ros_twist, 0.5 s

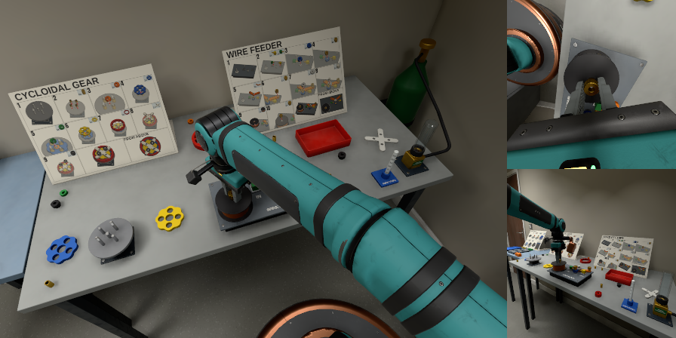R 470 178 106, 0 -1 -100, 83 55 0, 24. Camera 16 186 734, 64 -10 -76, -22 -97 -6

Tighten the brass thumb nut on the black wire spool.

twist: {linear: {x: 0.001, y: 0.000, z: 0.000}, angular: {x: 0.00, y: 0.00, z: 0.00}}
gripper: {position: 0.039}
